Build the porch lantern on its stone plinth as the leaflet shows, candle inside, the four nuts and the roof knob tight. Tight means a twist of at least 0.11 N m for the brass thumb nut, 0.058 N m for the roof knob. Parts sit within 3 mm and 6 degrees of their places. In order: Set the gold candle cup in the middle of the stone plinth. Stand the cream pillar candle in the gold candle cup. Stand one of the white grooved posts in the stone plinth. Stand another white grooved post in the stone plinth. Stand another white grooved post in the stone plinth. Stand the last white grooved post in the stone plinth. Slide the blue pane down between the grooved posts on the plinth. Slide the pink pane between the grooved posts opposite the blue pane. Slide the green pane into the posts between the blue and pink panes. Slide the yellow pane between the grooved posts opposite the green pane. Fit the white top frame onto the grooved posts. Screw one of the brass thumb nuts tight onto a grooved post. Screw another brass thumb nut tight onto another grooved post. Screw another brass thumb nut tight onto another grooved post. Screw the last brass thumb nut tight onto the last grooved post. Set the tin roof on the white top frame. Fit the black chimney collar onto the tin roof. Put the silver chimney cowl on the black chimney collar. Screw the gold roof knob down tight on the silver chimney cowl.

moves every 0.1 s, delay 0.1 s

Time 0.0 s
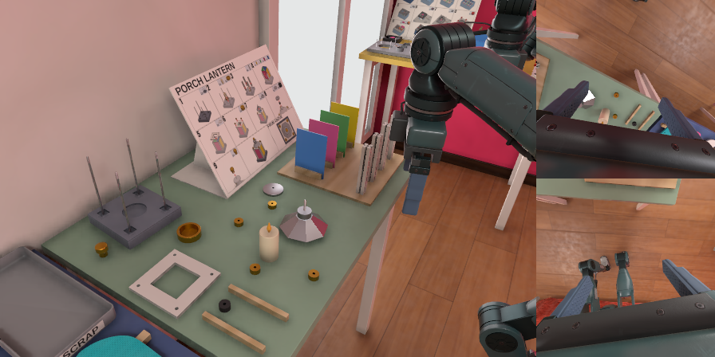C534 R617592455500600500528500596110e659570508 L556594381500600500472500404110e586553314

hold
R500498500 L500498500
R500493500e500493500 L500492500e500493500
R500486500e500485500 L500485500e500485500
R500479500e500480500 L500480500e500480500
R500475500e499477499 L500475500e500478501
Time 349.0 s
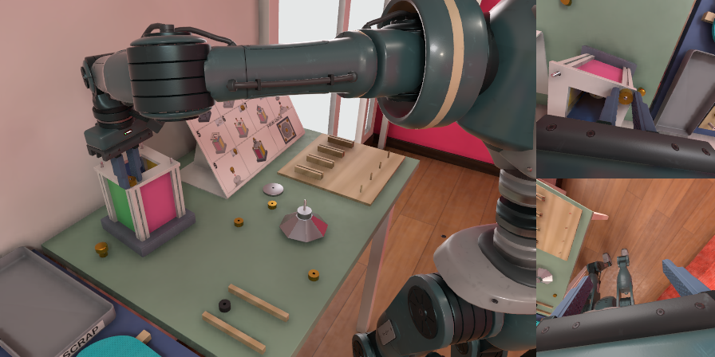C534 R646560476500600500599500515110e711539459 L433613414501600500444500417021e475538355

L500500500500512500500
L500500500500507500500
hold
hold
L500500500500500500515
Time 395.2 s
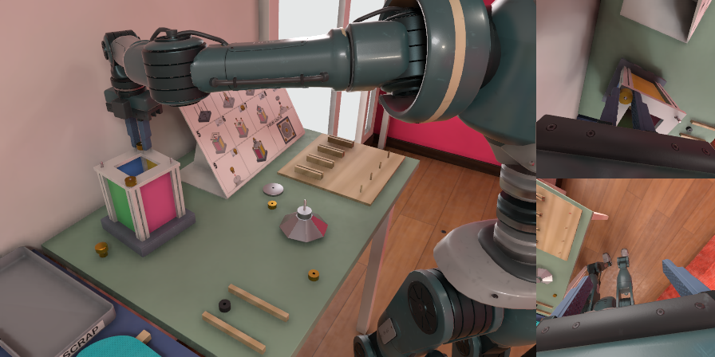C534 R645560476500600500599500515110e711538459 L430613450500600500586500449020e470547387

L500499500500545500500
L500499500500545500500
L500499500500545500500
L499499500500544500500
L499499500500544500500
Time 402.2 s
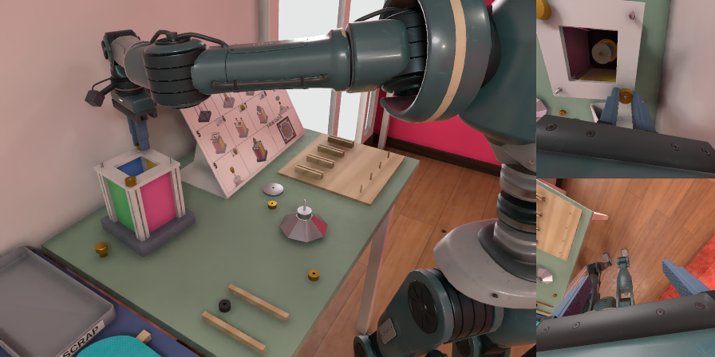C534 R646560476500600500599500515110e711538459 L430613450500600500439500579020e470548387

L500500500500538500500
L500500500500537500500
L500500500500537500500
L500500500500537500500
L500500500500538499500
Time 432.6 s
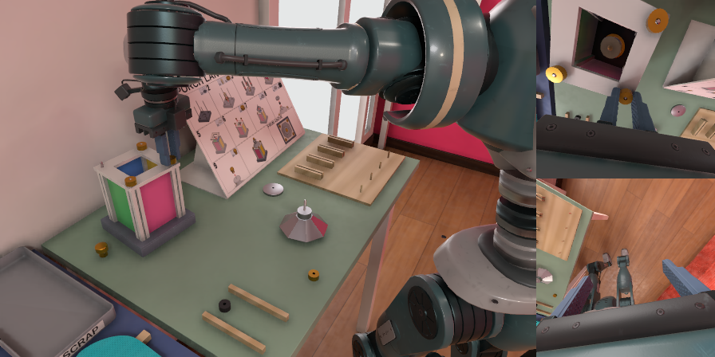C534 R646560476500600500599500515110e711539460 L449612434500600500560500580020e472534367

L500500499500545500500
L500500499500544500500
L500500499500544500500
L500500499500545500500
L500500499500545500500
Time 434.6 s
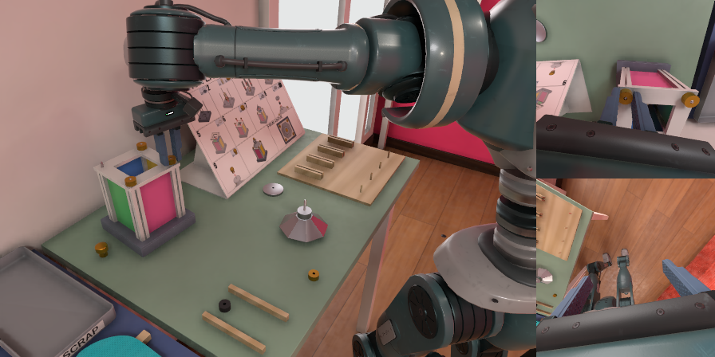C534 R646560476500600500599500515110e711539459 L449613434500600500421500438020e472534366

hold
hold
hold
L499499500500500500514
L499499500500500500512
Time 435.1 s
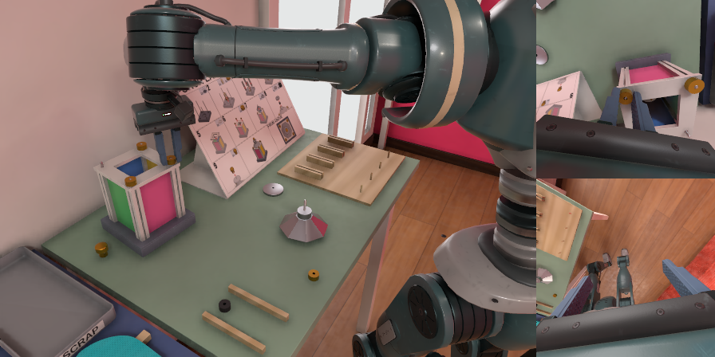C534 R646560476500600500599500515110e711539459 L449613434500600500411500454020e472534366

hold
hold
L501500500500494500500
L500501500500483500500
L500501500500471500500
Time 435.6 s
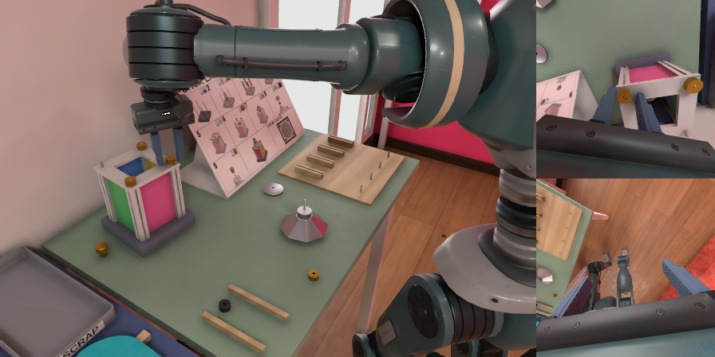C534 R645560476500600500599500515110e711539459 L449612434500600500413500451032e472534366

L500501500500459500500
L500500500500451500500
L500500500500449500500e500502499
L500500500500448500500e500503499
L501500500500449500500
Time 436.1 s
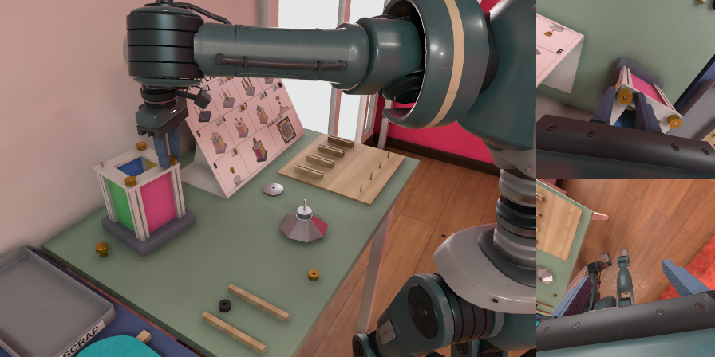C534 R646561476500600500599500515110e711539459 L449613434500600500474500404032e472534366

L500500500500449500500
L500500500500450500500
L500500500500449500500
L500500500500449500500
L500500500500449500500
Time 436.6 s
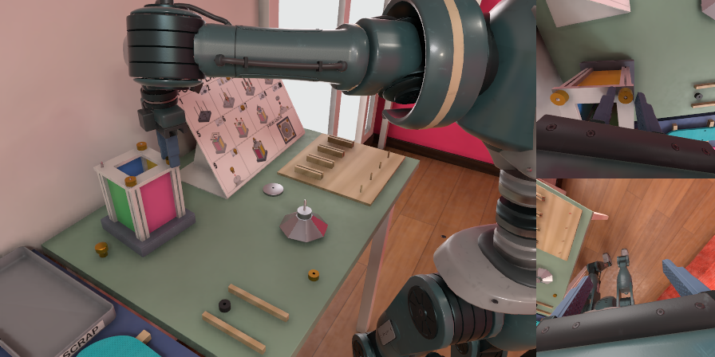C534 R646560476500600500599500515110e711539460 L449613434500600500565500424032e472534366

L500500500500449500500
L500500500500449500500
L500500500500449500500e500503498
L500499500499449500500
L500500500499449500500
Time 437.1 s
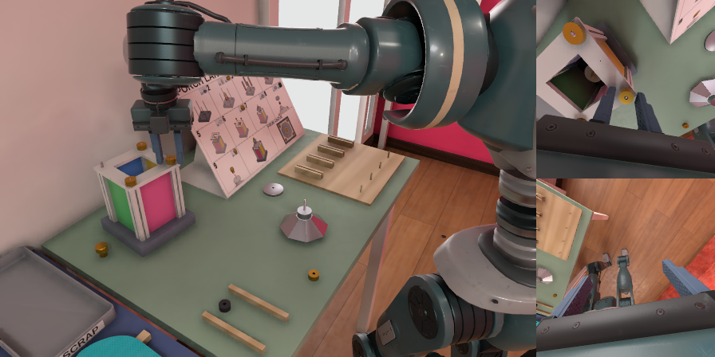C534 R646560476500600500599500515110e711539460 L449613434501600500599499512032e472534366

L500501500500449500500
L500500500500449500500
L500500500500449500500
L500500501500449500500
L501500501500449500500
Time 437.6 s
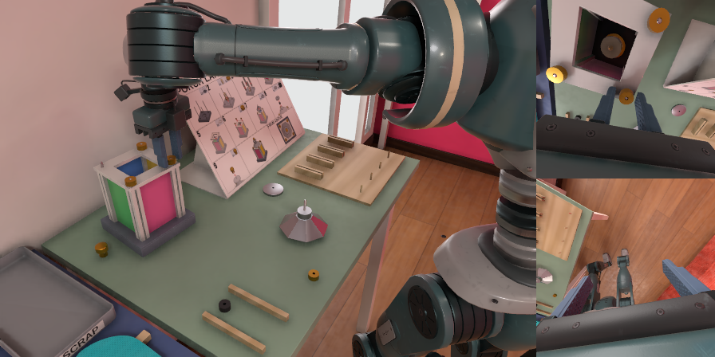C534 R646560476500600500599500515110e711539459 L449613434501600500545500589032e472534366

L501500500499449500500
L500500499499449500500
L500500499500449500500
L500500499500449500500e500502499
L499500500500449500500
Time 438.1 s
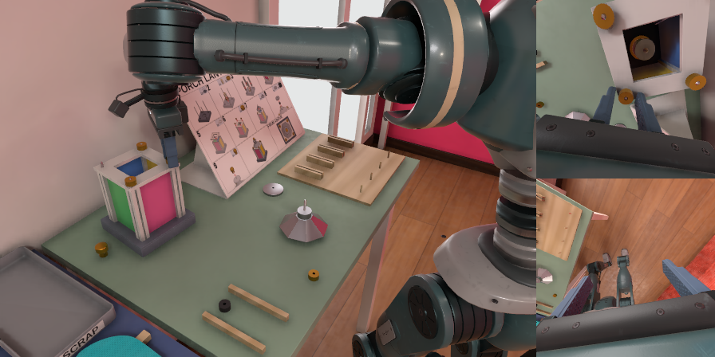C534 R645560476500600500599500515110e711539459 L449613434501600500450500587032e472533367

L499500501500455500500
L500500500499466500500
L500500500499478500500
L500500500
hold
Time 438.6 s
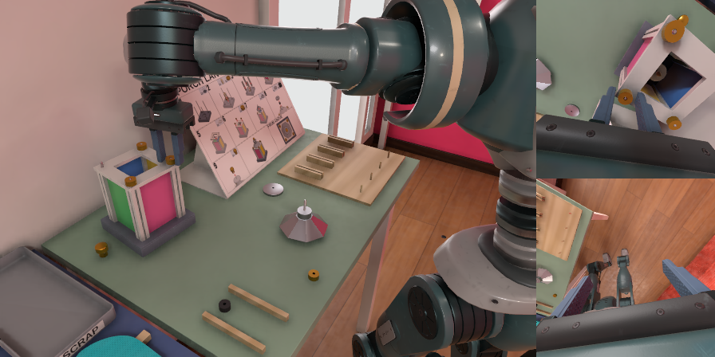C534 R646560476500600500599500515110e711539460 L449613434500600500405500531032e472533367

hold
L500500500500500500480
hold
hold
hold
hold
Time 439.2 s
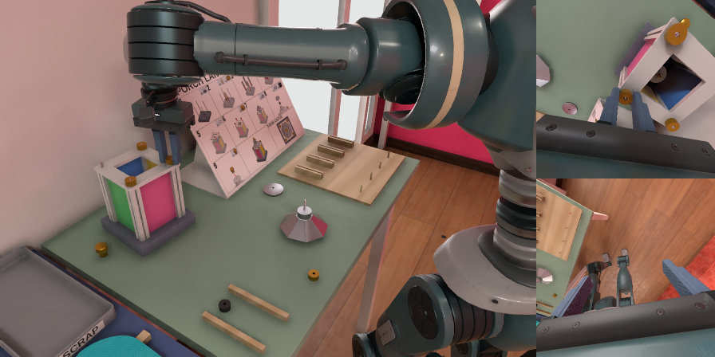C534 R646560476500600500599500515110e711539460 L449613434500600500404500530020e472534367

hold
L500500500501505500500
L500500500501514500500
L500500500500526500500
L500500500500537500500
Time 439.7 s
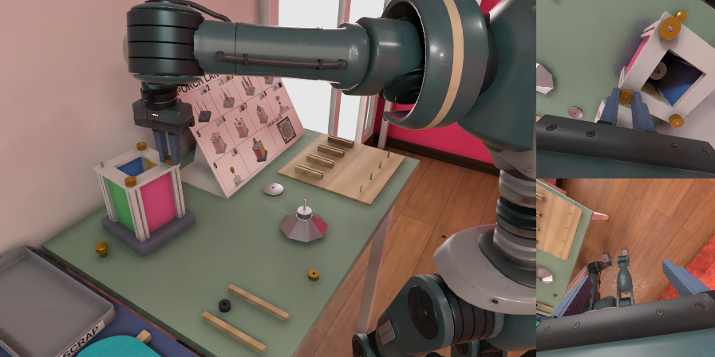C534 R645560476500600500599500515110e711539460 L449613434500600500410500544020e472533366

L500500500500542500500
L501500500500544500500
L501500500500544500500
L501500500500545500500
L501500499500545500500
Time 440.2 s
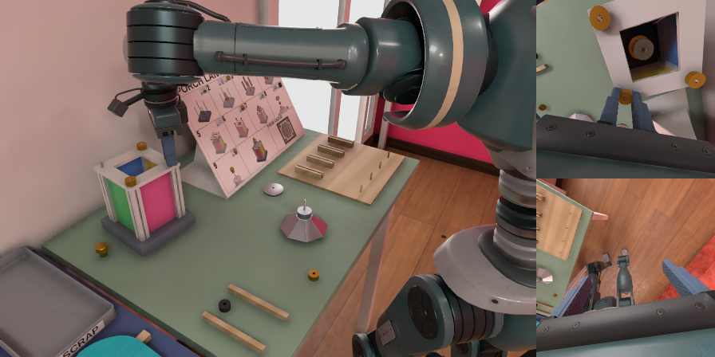C534 R645560476500600500599500515110e711539460 L449613434500600500471500596020e472533367

L501500499500545500500e500503498
L501500499500545500500
L501500499500545500500
L501500499500545499500
L501500499500544499500
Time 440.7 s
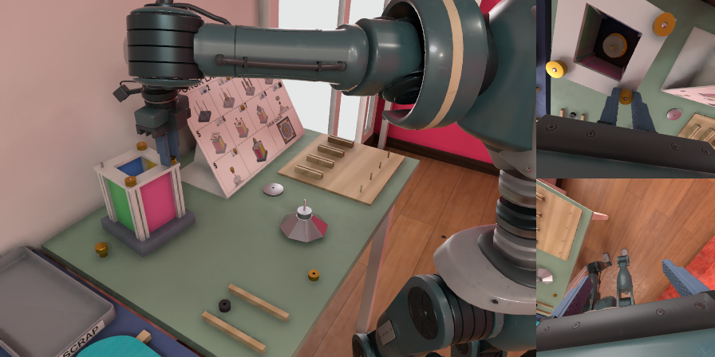C534 R645560476500600500599500515110e711539460 L449613434500600500554500584020e472534366

L500500499500544500500
L500500499500544500500
L500500499500544500500
L500500499500545499500
L500500499500545499500
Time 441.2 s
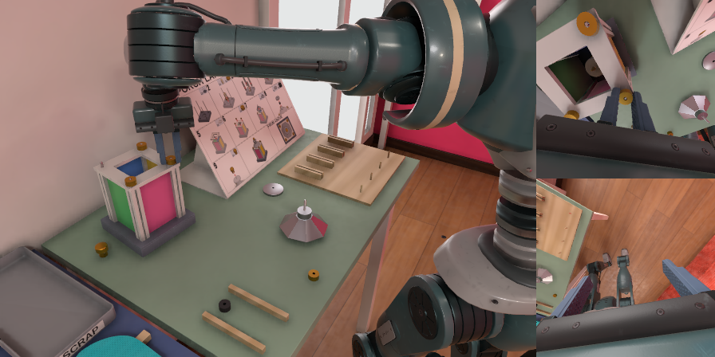C534 R646560476500600500599500515110e711539460 L450613434500600500599500515020e472534367

L500500499500545500500
L499500499500544500500
L499500499500545500500
L499500499500545500500
L499501499500545500500e500503498
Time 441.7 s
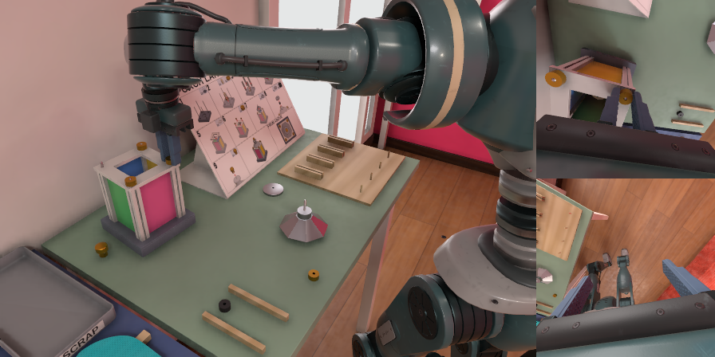C534 R646560476500600500599500515110e711539460 L450613434500600500575500434020e472534367

L499501499500544500500
L499501499500545500500
L499501499500545500500
L498501499500544500500
L498500499500544499500
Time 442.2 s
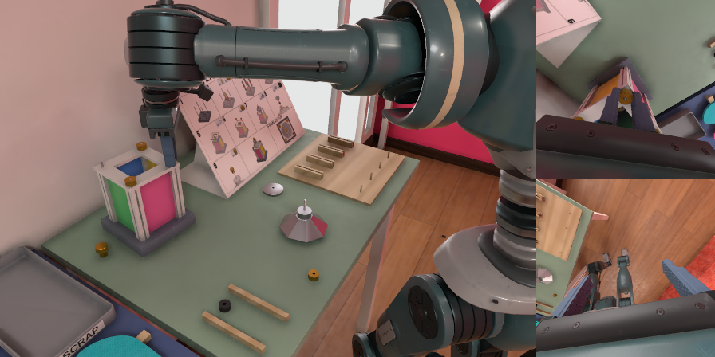C534 R646560476500600500599500515110e711539460 L450613434500600500500500400020e472534366

L498500499500545500500
L499500500500545500500
L499500500500544500500
L499500500500539500500
L499500500501530500500
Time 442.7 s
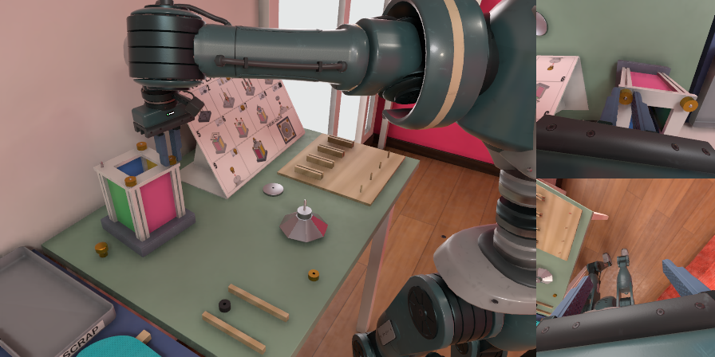C534 R646560476500600500599500515110e711539460 L449613434500600499425500434020e472534366

L499500500501519500500
L499500500500509500500
hold
hold
L499500500500499500515
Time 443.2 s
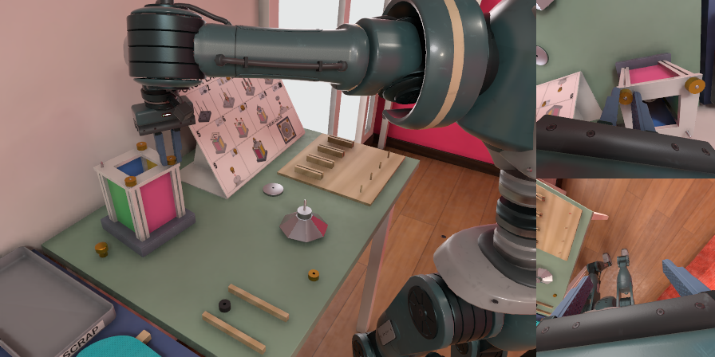C534 R646560476500600500599500515110e711539460 L449613434500600500411500454020e472534366

L499500500500499500512
hold
hold
L500500500500498500500
L500500500500489500500
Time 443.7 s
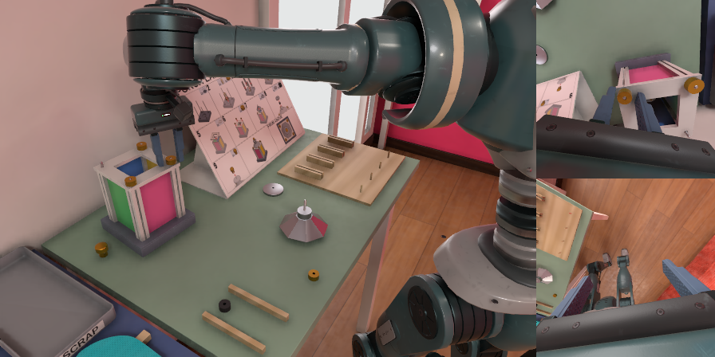C534 R646560476500600500599500515110e711539460 L449613434500600500412500453032e472534366

L500499500500478500500
L500499501500464500500e500503498
L500500500500454500500
L500501500500450500500
L501501500499449500500
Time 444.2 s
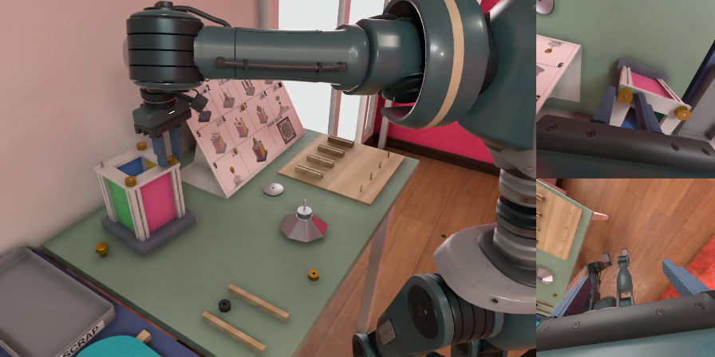C534 R645560476500600500599500515110e711539459 L449613434500600500455500411032e472535366

L501500500500449500500
L500500500500449500500
L499500500500449500500
L500500500500450500500
L500500500500449500500
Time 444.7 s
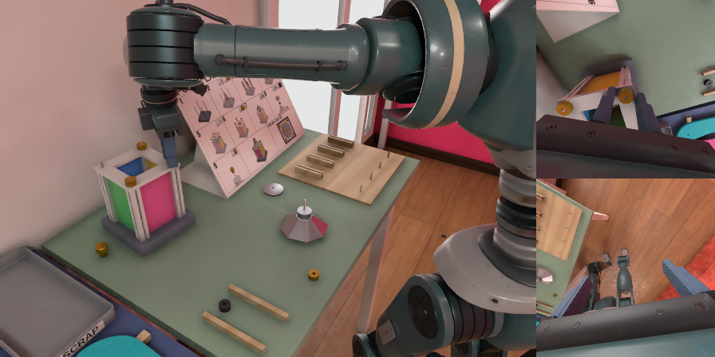C534 R646560476500600500599500515110e711539459 L449613434500600500549500413032e472534366

L500500500500449500500
L500500500500449500500e500502499
L501500500499449500500e500503499
L501500500500449500500e500501499
L500500500500449500500
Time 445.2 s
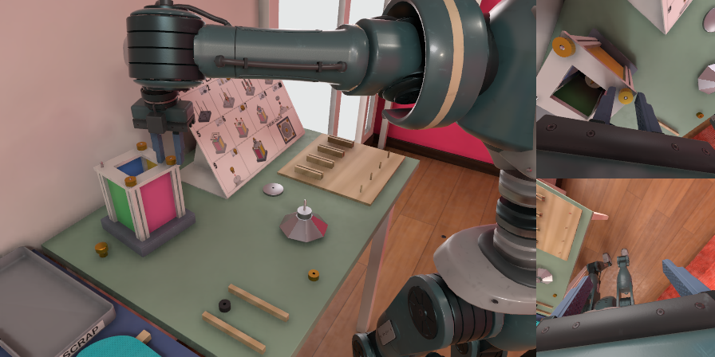C534 R646560476500600500599500515110e711539459 L450613434501600500600499492032e472534366

L500500500500449500500
L500501500500449500500
L500500500499448500500
L500500500499448500500
L500500500500449500500
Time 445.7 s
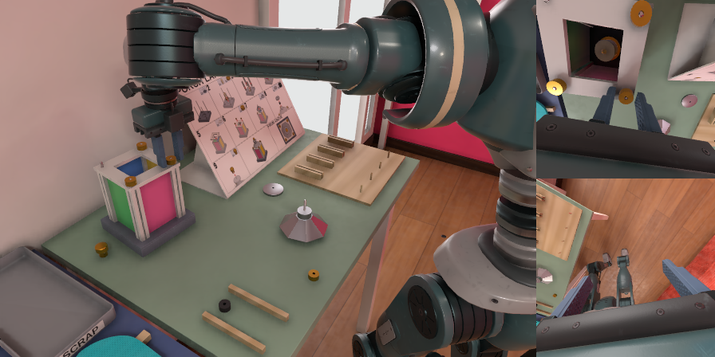C534 R646560476500600500599500515110e711539459 L449613434501600500561500579032e472534366

L500500500500449500500
L500500500500449500500
L499500500500449500500
L499500500499449500500e500502499
L500500499499449500500e500503499
